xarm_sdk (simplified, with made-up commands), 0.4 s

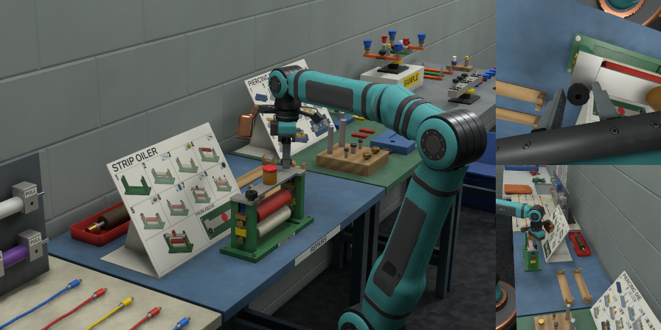R 351 -207 996, 0 -1 -100, -25 97 -1, 41. Base. Camera -169 1783 1724, 28 -90 -34, -95 -30 0
arm.set_servo_cartesian([350.7, -206.5, 995.7, -179.7, -0.1, -165.4])
arm.set_gripper_position(314)
base.move(0.0, 0.0, 0.0)

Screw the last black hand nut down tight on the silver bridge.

arm.set_servo_cartesian([350.8, -207.1, 995.8, -180.0, 0.1, -108.8])
